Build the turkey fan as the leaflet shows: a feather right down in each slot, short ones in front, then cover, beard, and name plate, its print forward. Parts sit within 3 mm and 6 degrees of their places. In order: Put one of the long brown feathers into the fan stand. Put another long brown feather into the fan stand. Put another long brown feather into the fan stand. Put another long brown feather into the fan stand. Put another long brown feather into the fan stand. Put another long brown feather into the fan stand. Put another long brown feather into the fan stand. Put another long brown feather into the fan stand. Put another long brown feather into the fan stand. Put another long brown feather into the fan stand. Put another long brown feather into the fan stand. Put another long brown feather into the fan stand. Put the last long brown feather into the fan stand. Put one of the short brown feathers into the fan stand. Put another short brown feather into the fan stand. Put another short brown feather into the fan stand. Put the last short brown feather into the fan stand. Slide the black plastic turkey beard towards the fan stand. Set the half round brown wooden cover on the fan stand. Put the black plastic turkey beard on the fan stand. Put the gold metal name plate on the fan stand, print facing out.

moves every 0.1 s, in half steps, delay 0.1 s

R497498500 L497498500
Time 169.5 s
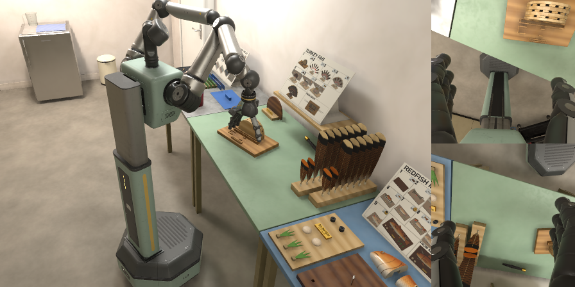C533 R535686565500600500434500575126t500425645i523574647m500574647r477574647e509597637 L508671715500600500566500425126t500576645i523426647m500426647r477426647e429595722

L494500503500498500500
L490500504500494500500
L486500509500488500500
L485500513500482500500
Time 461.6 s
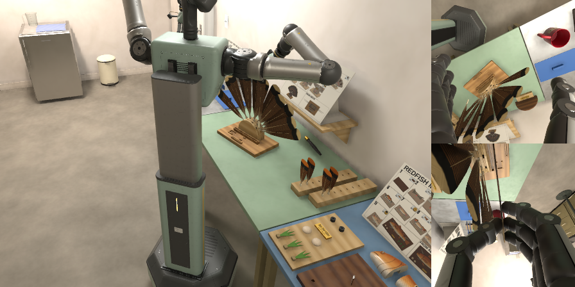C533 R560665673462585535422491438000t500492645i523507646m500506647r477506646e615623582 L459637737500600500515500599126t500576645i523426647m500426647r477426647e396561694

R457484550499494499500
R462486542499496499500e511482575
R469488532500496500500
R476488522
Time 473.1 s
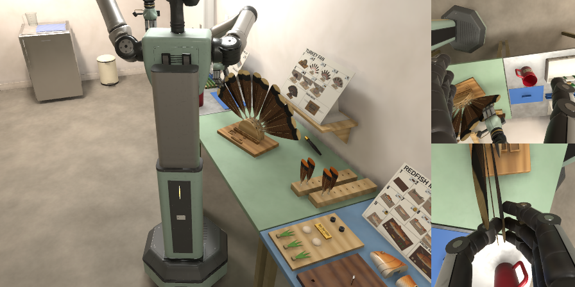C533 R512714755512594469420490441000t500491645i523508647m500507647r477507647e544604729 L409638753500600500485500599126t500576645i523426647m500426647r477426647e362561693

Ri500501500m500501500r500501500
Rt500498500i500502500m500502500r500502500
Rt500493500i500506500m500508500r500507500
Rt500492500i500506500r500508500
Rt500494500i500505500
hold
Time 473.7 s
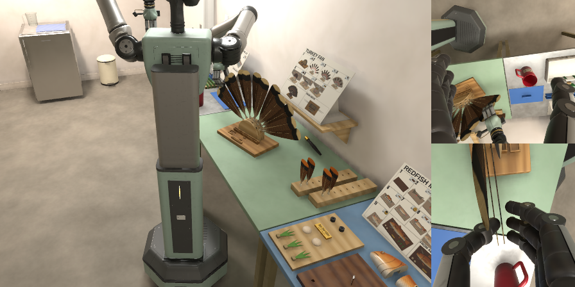C533 R512714755512594469420490441012t500484645i523514647m500514647r477514647e544605729 L409638752500600500485500599126t500576645i523426647m500426647r477426647e362561693

hold
hold
hold
R497492500
R493482504
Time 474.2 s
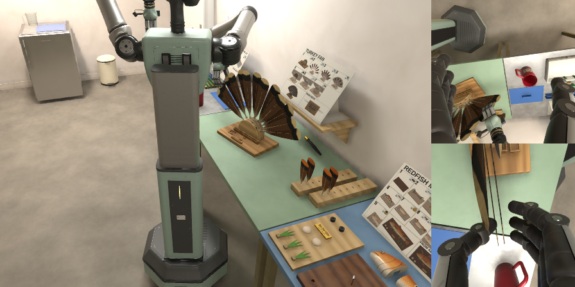C533 R512714755512594469420490441015t500482645i523516647m500516647r477516647e544605729 L409638752500600500485500599126t500576645i523426647m500426647r477426647e362561693

R490470510
R486464512
R480458509
R475456503t500499500i500501500m500501500r500501500
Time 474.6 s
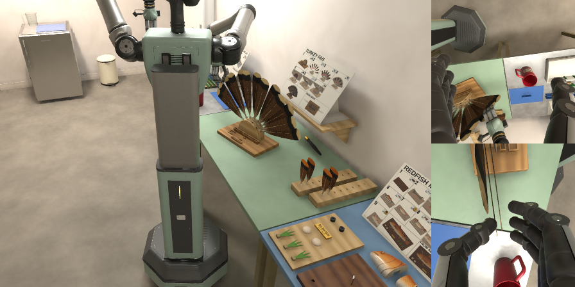C533 R509707758512594469420490441016t500482645i523516647m500516647r477516647e542602729 L409638752500600500485500599126t500576645i523426647m500426647r477426647e362561693

R466462484
R457472464i500502500
R451480453t500498500m500502500r500502500
R451484447r500501500e486482497
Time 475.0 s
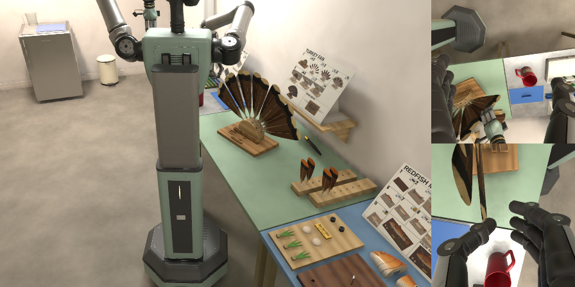C533 R501700754512594469420491441017t500482645i523517647m500517647r477517647e540598728 L409638753500600500485500599126t500576645i523426647m500426647r477426647e362561693

R451484447t500498500i500502500m500502500r500502500
R453484448i500501500
R460488455t500498500i500502500m500502500r500502500
R467490462t500499500
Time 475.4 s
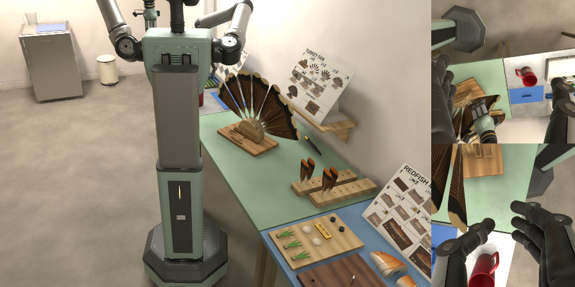C533 R491697743512594469420491441021t500480645i523519647m500519647r477519647e538595728 L409638752500600500485500599126t500576645i523426647m500426647r477426647e362561693

R477492472t500499500
R487494479
R494496489
hold
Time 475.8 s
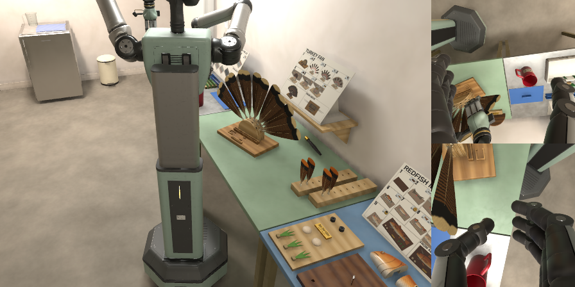C533 R486696738512594469420491441023t500479645i523520647m500520647r477520647e537594728 L409638752500600500485500599126t500576645i523426647m500426647r477426647e362561693

hold
Rt500499500i500501500r500501500
Rt500492503i500513503m500508502r500512503
Rt500475505i500535504m500525504r500535504
Rt500461504i500561494m500542502r500561495
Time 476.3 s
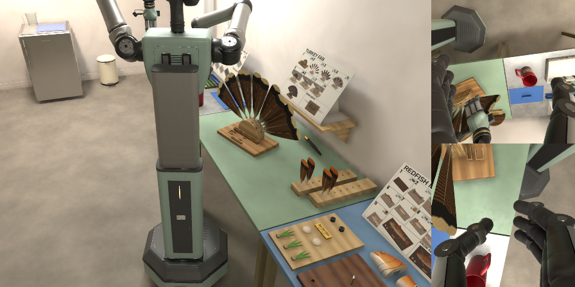C533 R486696738512594469420490441039t500471648i523533650m500528650r477532650e537594728 L409638753500600500485500599126t500576645i523426647m500426647r477426647e362561693

Rt500455498i500566481m500545497r500567481
Rt500467496i500549479r500549479
Rm500516496
Rt500489496i500511492r500510492
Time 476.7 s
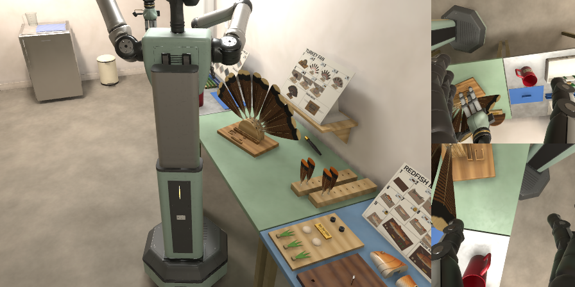C533 R486696738512594469420490441120t500432648i523597634m500570648r477597634e537594728 L409638752500600500485500599126t500576645i523426647m500426647r477426647e362561693

Rt500494498
Rr500502498
Rr500503498 B499501496
Rr500503498 B499504489
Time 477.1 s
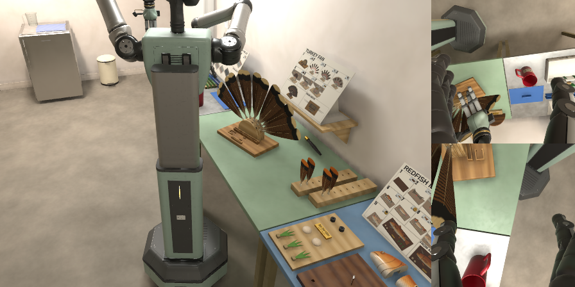C533 R486696738512594469420490441126t500425645i523602630m500574647r477600632e537594728 L409638753500600500485500599126t500576645i523426647m500426647r477426647e362561693

Rr500502498 B498507480
Rr500501499 B497509471
Rr500502498 B495511464
B495514456
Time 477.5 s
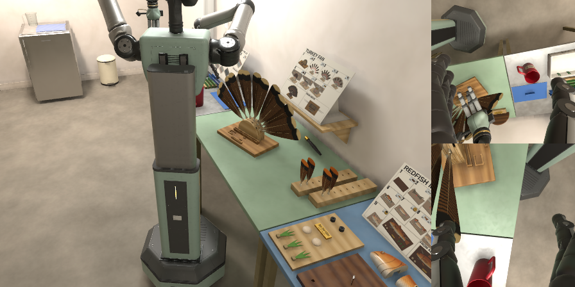C533 R490696735510594468416490447126t500424645i523602630m500574647r477601631e539594722 L415638755500600500492500600126t500576645i523426647m500426647r477426647e363561697

B494516449
B494517443
B493520437
B492522432
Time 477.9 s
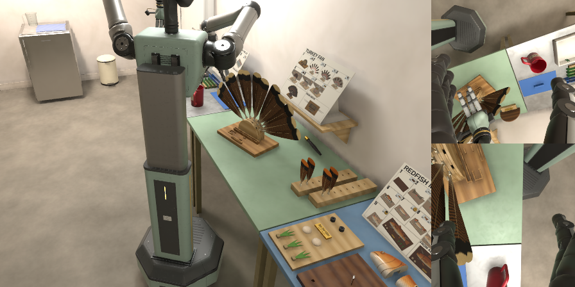C533 R499696726504594467409490461126t500424645i523602630m500574647r477601631e545594707 L428638757500600500508500600126t500576645i523426647m500426647r477426647e367561708

B492523428
B492524423
B492525420
B492525419
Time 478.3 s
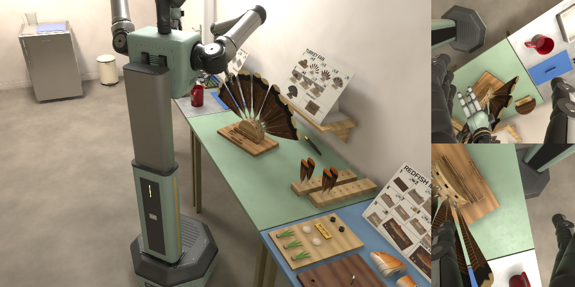C533 R509696710496594467402490485126t500424645i523602630m500574647r477601630e549594677 L448638758500600499533500594126t500576645i523426647m500426647r477426647e378561727

B491526417
B491527417
B491527417
B492526418
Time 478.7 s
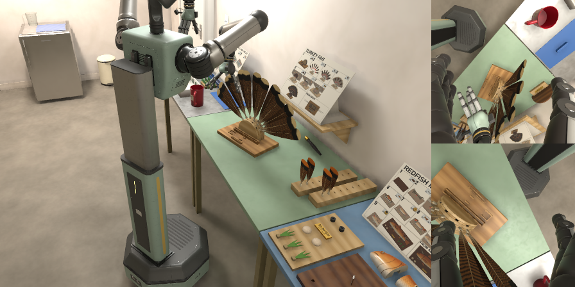C533 R515696694489594469401490507126t500424645i523602630m500574647r477601630e548594657 L466638754500600499553501585126t500576645i523426647m500426647r477426647e389561738

B492525421
B492524424
B492522429
B493521432
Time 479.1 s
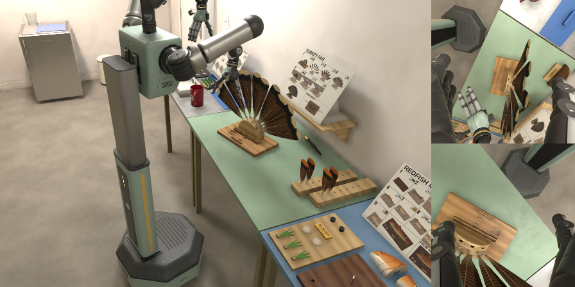C533 R517696674481594473406490532126t500424645i523602630m500574647r477601630e537594626 L485638745500600499573501568126t500576645i523426647m500426647r477426647e409561750

B493519438
B494517445
B494516450
B495513458
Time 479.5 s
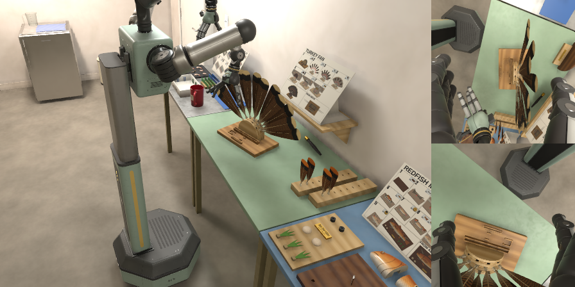C533 R515696661477594476413490548126t500424645i523602630m500574647r477602630e527594610 L496638736500600499584500555126t500576645i523426647m500426647r477426647e422561755

B496511465
B497509473
B498506481
B499503490
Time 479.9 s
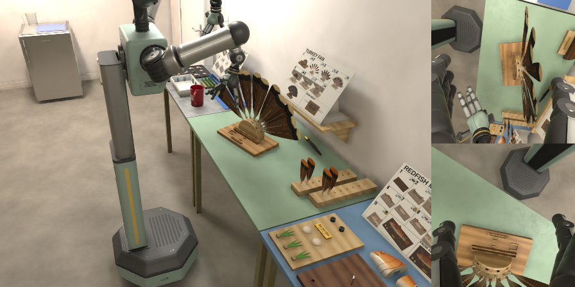C533 R514696655475594479417490556126t500424645i523602630m500574647r477602630e521594603 L501638732500600499588500547126t500576645i523426647m500426647r477426647e429561756

hold
hold
hold
R503502494500496500500t500501500m500499500
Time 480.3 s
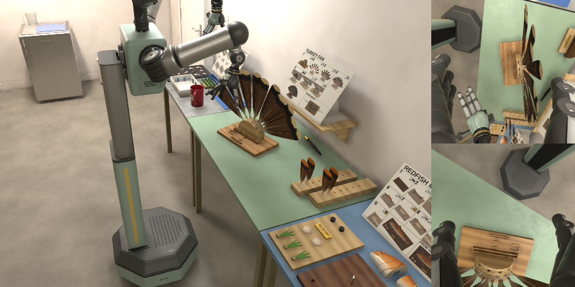C533 R514696654475594479418490556126t500424645i523602630m500574647r477602630e521594603 L502638731500600499588501547126t500576645i523426647m500426647r477426647e430561756

R507504490499492499500t500502500r500501499e495490511
R512508484497488497500t500502501m500497501
R518512481496482496500t500505502i500498501m500492503r500499501
R527518476496476496500t500502500i500500499m500498500r500501499
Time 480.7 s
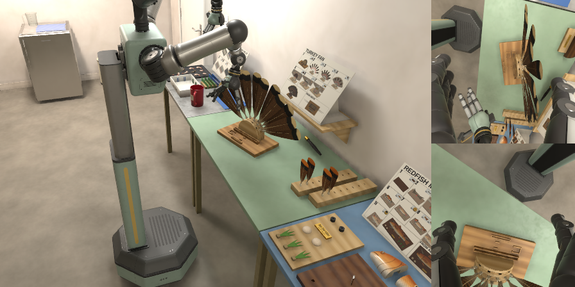C533 R517698651478594474413493548126t500426646i523602630m500571648r477601631e520593605 L502638731500600499588500547126t500576645i523426647m500426647r477426647e430561756

R531522468494472494500t500503499i500501499m500498499r500502498
R535526464493468493500m500500498
R536528463493466493500t500503499m500497499
R538528461493466493500t500503499m500497499
